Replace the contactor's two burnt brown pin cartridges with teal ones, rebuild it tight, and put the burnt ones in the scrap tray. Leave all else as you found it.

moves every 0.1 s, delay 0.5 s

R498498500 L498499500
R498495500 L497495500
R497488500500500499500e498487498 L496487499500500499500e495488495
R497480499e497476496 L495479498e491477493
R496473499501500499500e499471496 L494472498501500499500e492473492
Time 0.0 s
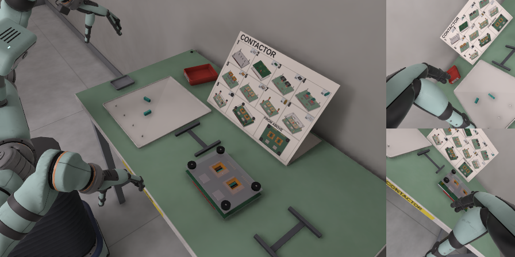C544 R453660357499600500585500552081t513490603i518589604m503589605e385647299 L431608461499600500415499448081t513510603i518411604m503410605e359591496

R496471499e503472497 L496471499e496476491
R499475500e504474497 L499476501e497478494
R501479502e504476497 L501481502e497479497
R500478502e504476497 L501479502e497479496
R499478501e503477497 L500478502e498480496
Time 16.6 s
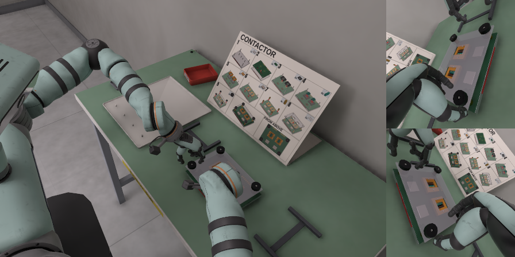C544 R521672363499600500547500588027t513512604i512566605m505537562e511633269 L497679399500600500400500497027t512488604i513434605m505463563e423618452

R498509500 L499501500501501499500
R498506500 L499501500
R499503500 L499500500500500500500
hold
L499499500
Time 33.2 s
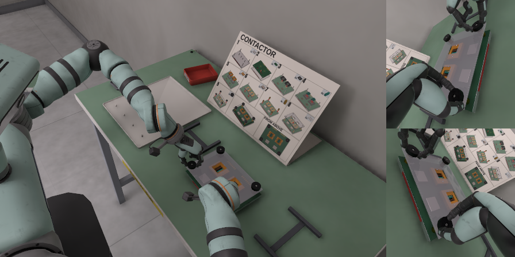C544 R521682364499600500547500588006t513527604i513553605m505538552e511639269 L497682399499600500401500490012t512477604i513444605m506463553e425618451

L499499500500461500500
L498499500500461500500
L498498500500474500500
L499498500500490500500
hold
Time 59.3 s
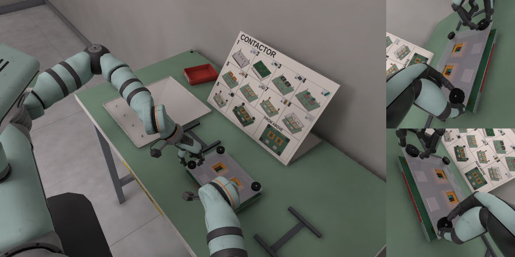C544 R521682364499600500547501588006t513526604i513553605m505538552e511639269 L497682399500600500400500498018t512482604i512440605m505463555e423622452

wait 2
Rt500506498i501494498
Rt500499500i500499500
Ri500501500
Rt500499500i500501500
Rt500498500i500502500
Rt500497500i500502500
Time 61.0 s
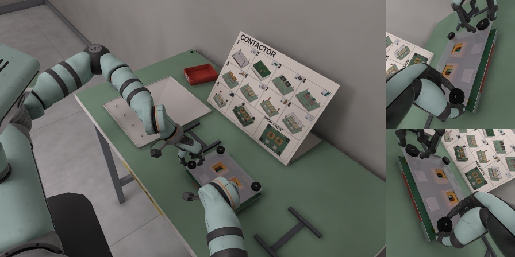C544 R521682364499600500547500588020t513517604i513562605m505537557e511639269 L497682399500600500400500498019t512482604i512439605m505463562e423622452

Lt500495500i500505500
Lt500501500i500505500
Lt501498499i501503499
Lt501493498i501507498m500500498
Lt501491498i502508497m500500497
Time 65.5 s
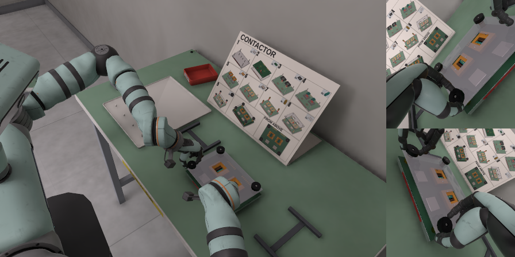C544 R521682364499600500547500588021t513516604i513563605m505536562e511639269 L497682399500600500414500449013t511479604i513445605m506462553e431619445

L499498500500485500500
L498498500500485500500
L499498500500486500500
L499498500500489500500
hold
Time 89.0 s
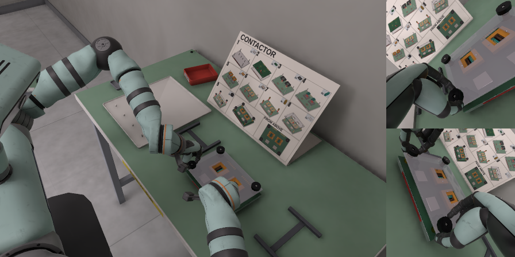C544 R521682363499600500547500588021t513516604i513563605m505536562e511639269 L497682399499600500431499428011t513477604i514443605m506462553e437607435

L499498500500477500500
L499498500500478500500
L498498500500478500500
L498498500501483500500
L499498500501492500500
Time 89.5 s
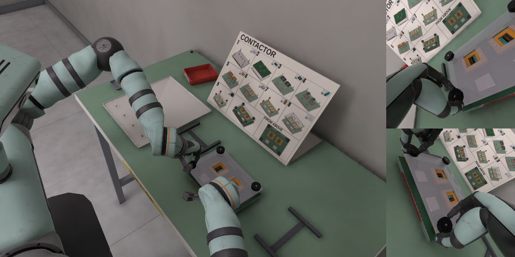C544 R521682364499600500547500588021t513516604i513563605m505536562e511639269 L497682399499600500446499416011t513477604i513444605m506462553e440605430

hold
hold
Lt501494499i501506499
Lt500499500i500500501
Lt500501500i500499500
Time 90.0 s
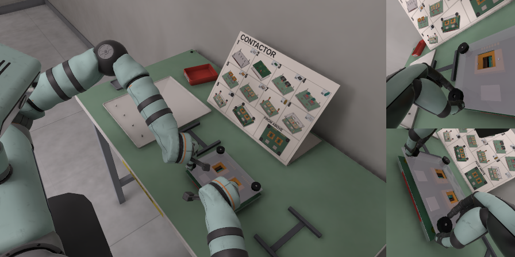C544 R521682364499600500547500588021t513516604i513563605m505536562e511639269 L497682399499600500476500403011t514477604i512443605m506462553e444602421

Lt500501500i500499500
Lt500502500i500498499
Lt500503500i500498500
hold
Li500499500m500501502
Lt500502500m500500505
Lm500501506
Li500499500m500501506
Lm499500504
Lm499500503
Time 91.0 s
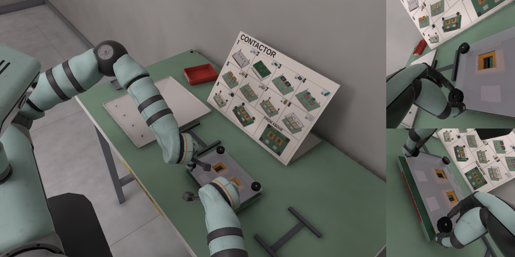C544 R521682364499600500547500588021t513516604i513563605m505536562e511639269 L497682399499600500477500403017t513481604i512439605m506463553e444602421

hold
hold
hold
hold
hold
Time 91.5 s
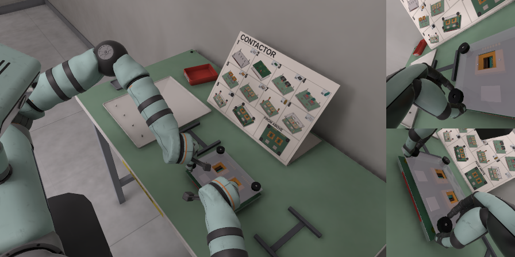C544 R521682364499600500547500588021t513516604i513563605m505536562e511639269 L497682399499600500477500403019t513482604i512438605m505464561e444602421

hold
L499498501
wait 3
L498499501500507500500
L498499501500519500500
L498499501500527500500
L498499500500530500500
L498498500499530499500
L498498500499530500500
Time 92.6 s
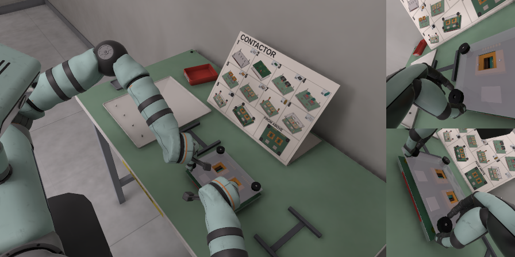C544 R521682364499600500547500588021t513516604i513563605m505536562e511639269 L497682399499600500477500403019t513482604i512438605m505464562e444602421

L498499501500530500500
L498499501500530499500
L498499500499530500500
L499499500499530500500
L499499501499530500500
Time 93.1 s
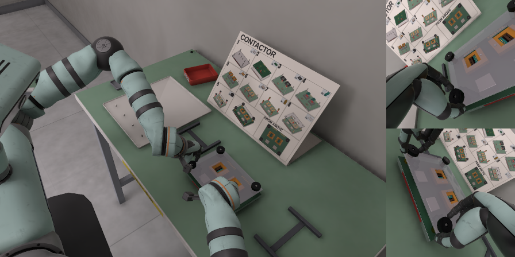C544 R521682364499600500547500588021t513516604i513563605m505536562e511639269 L497682399499600501434500425019t513482604i512438605m505464562e438606434

L499499501499530500500
L499499500499530500500
L499498500499530500500
L499498500499530500500
L499499500499528500500
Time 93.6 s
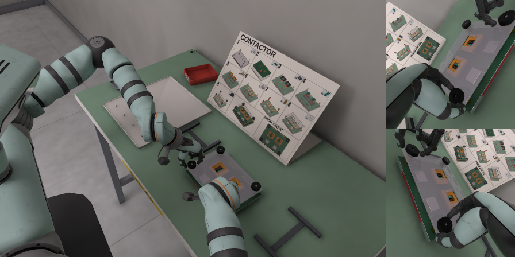C544 R521682364499600500547500588021t513516604i513563605m505536562e511639269 L497682399499600501403500474019t513482604i512438605m505464562e428613447

L499499500500526500500
L499498500500526499500
L499498500499527500500
L499499500500528500500
L499499499500529500500
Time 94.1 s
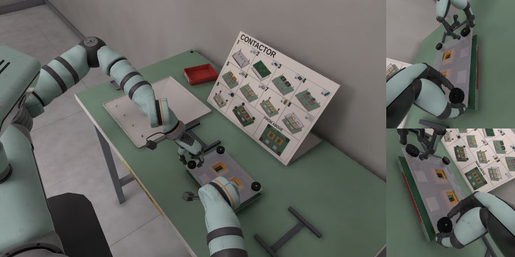C544 R521682364499600500547500588021t513516604i513563605m505536562e511639269 L497682399500600502405499531019t513482604i512438605m505464562e421617453

L499499499500530500500
L499499499500531500500
L499499500500531500500
L498499500500530500500
L498498499500529500500
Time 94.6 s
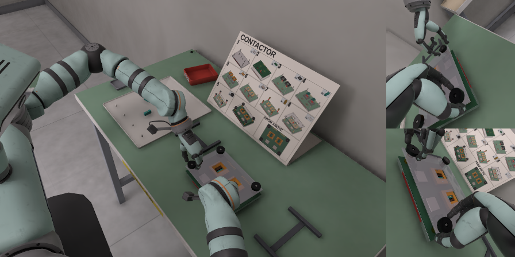C544 R521682364499600500547500588021t513516604i513563605m505536562e511639269 L497682399501600501433500574019t513482604i512438605m505464562e421623454

L499498499500530500500
L499499499501528500500
L499499499501517500500
hold
hold
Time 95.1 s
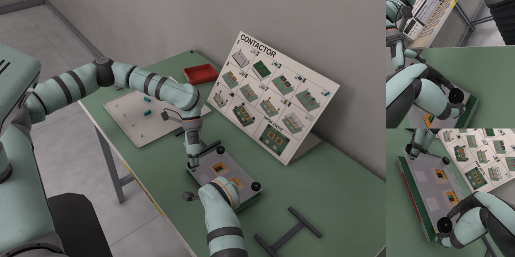C544 R521682364499600500547500588021t513516604i513563605m505536562e511639269 L497682399501600500485500599019t513482604i512438605m505464562e428632449

hold
L498498501
hold
L499499501
hold
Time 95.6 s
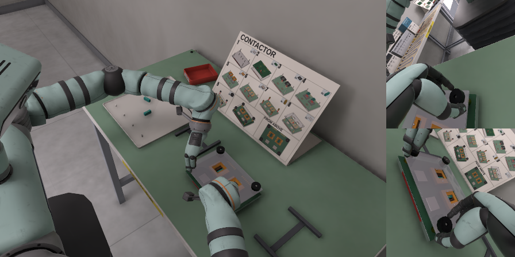C544 R521682363499600500547500588021t513516604i513563605m505536562e511639269 L497682398501600499523500597019t513482604i512438605m505464562e435634441

hold
hold
Lt499496500i500505500
hold
Li500505500
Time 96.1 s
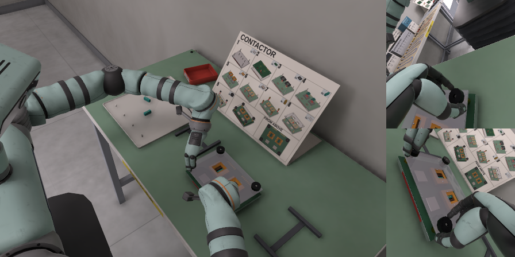C544 R521682364499600500547500588021t513516604i513563605m505536562e511639269 L497682399501600500523500597019t513482604i512438605m505464562e435634441

Lt500496500i500505500
Li500501500
Li501505499
Lt501492498i502510497m500500498
Lt501488496i502514496m500500497
hold
L498498500t501487496i502514496m500500497
Lt501488497
Lm500500497
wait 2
Lm501500498
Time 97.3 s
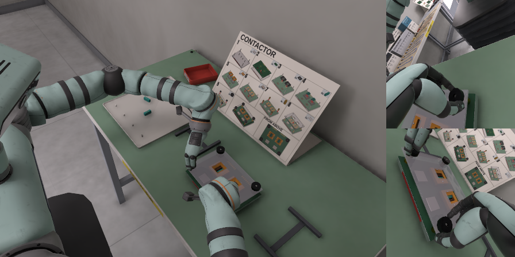C544 R521682364499600500547500588021t513516604i513563605m505536562e511639269 L497682399501600500523500597011t513477604i513444605m505464559e435634441

hold
hold
Lm500499498
hold
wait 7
L498498500500493499500
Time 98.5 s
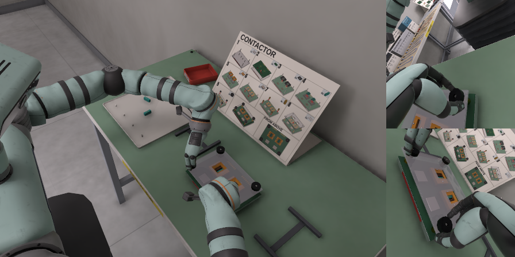C544 R521682364499600500547500588021t513516604i513563605m505536562e511639269 L497682399501600500523500597012t513478604i513444605m506463553e435634441

L498498500500479499500
L498498501500469500500
L498498501500465500500
L499498501500463500500
L499498501499462500500
L499498500499462499500
L499498500500464499500
L498498500500467500500
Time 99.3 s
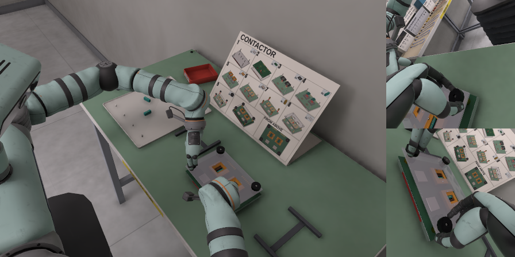C544 R521682364499600500547500588021t513516604i513563605m505536562e511639269 L497682399501600501482499598011t511477604i514444605m506463553e428633449

L498498500500468500500t503487497m500499500
L499498500500467500500
L498498500500465499500
L498498500500462499500
L499498500500461500500
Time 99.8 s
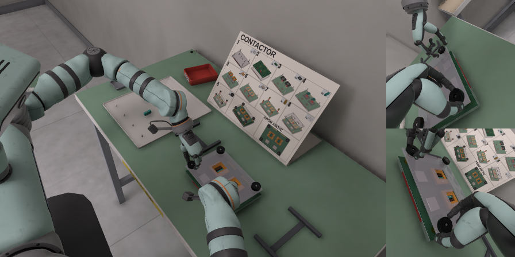C544 R521682364499600500547500588021t513516604i513563605m505536562e511639269 L497682399500600501423499564011t512477604i514444605m506463553e420624455

L499498499500461500500
L499499499500461500500
L499498500500460500500
L499498500501460500500
L499499499501461501500
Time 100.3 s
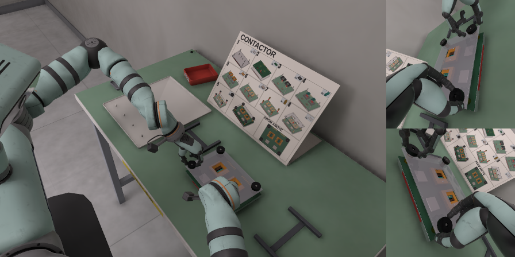C544 R521682364499600500547500588021t513516604i513563605m505536562e511639269 L497681399500600501400500508012t512477604i514444605m506462553e422617453

L498498499501461501500
L498498499501461501500
L498498499501461501500
L498498500501468500500
L499498500500484500500t504486496i501512496
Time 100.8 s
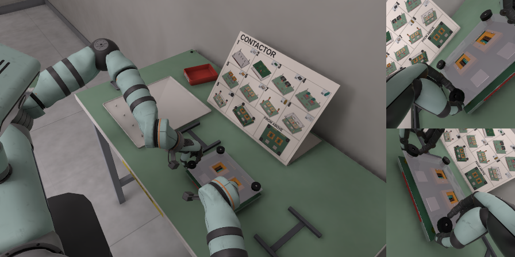C544 R521682364499600500547500588021t513516604i513563605m505536562e511639269 L497681399500600500422500438012t512478604i514445605m506462553e433612442

hold
L498498500
hold
L499499500
L499498500
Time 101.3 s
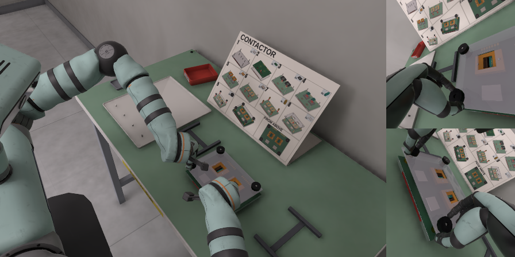C544 R521682363499600500547500588021t513516604i513563605m505536562e511639269 L497681399500600500475500403012t512478604i514445605m506462553e443604424

L499497501
hold
hold
L499498500
hold
hold
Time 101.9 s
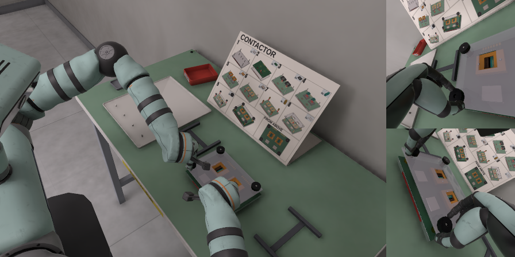C544 R521682363499600500547500588021t513516604i513563605m505536562e511639269 L497681400499600500476499403012t513478604i513444605m506462553e443604423

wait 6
Lt501487497
hold
L498499501
hold
hold
hold
hold
hold
Lt501493499i501506499
Lt499500500i500500501
Lt500501500i500499500
Lt500501500i500499500
Lt500502499i500498499
Lt500503500i500497500
Lt500503500
Lt500503500m500501502
Lt500501500i500499500m500501505
Li500499500m500502506
Lm500501506
Lm500500505
Li499499500
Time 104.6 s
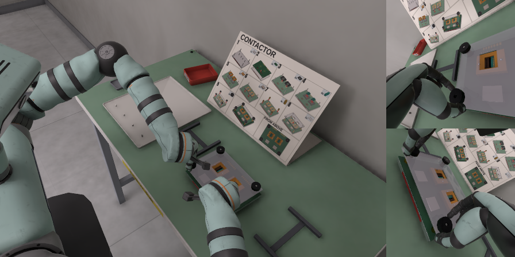C544 R521682364499600500547500588021t513516604i513563605m505536562e511639269 L497682400499600500476499403018t513482605i513441605m506462553e443604423

hold
Li500499500
hold
hold
L499498500500507500500
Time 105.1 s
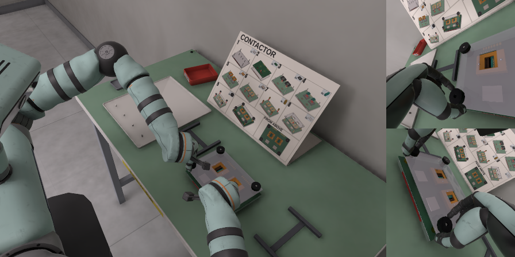C544 R521682363499600500547500588021t513516604i513563605m505536562e511639269 L497681400499600500476499403019t513483605i513439605m506464561e443604423

L499498500500519500500
L498499500500527500500
L498499501500530500500
L499499501499531500500
L499499500499530499500
L498498500500530499500
L498498500500530500500
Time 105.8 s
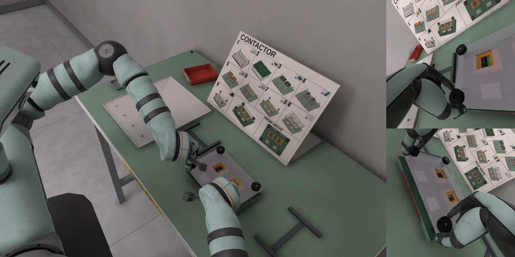C544 R521682363499600500547500588021t513516604i513563605m505536562e511639269 L497681399499600500458500409020t513483605i513438605m506463562e441606429

L498499500499530500500
L499499500499530500500
L499499500499530500500
L499499500499530500500
L499499501499530500500
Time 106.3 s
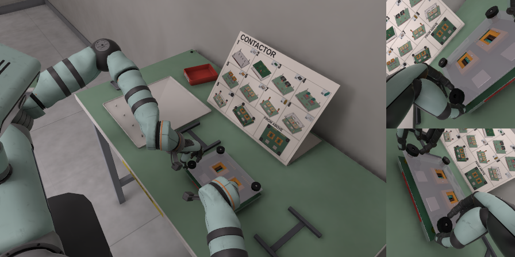C544 R521682364499600500547500588021t513516604i513563605m505536562e511639269 L497681399499600501415500447020t513483605i513438605m506463562e432613443

L498499501499530500500
L499499500499530500500
L499498499499529500500
L499499500500528500500
L499499500500527499500
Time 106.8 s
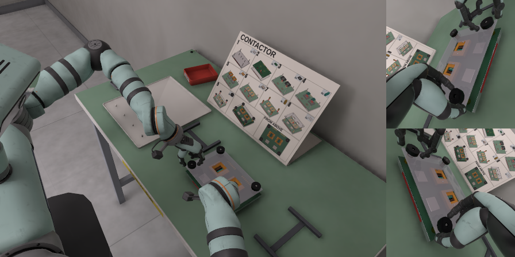C544 R521682364499600500547500588021t513516604i513563605m505536562e511639269 L497681399499600501400499497020t513483605i513438605m506463562e424618451

L499498500500528500500
L499498500500529500500
L499499499500530500500
L499499499500530500500
L499499499500530500500
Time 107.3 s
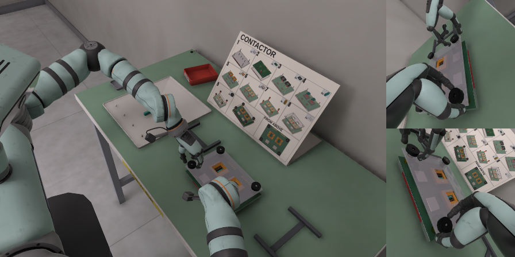C544 R521682364499600500547500588021t513516604i513563605m505536562e511639269 L497681399500600502417499555020t513483605i513438605m506463562e420623455

L499499500500530500500
L499499500500530500500
L499499499500530500500
L499498499500530500500
L499499499501526500500
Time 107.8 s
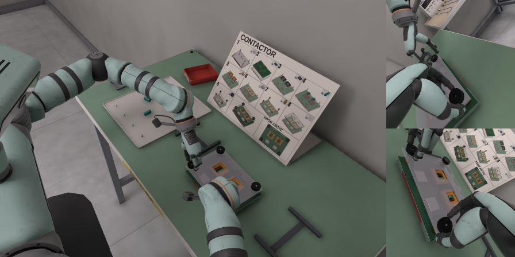C544 R521682364499600500547500588021t513516604i513563605m505536562e511639269 L497681399500600501454499589020t513483605i513438605m506463562e423630453

L499499499501515500500
hold
L498498501
hold
hold
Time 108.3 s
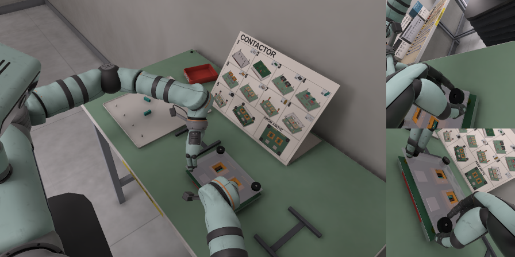C544 R521682364499600500547500588021t513516604i513563605m505536562e511639269 L497681399501600500511500599020t513483605i513438605m506463562e433635444

L498499500
hold
hold
Lt500498500i500501500
Lt500495500i500504500
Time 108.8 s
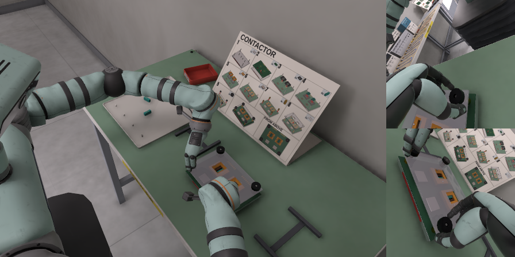C544 R521682364499600500547500588021t513516604i513563605m505536562e511639269 L497681399501600500524499597020t513483605i513438605m506463562e436635441

Lt500495500
Lt500495500i500504500
Lt500495500i500504500
Lt500501500i500505500
Lt500497499i500503499
Lt501491498i501508498m500500498
Lt501486496i502512496m500500497
Lt501486496
Lt501486496i502513496m500500497
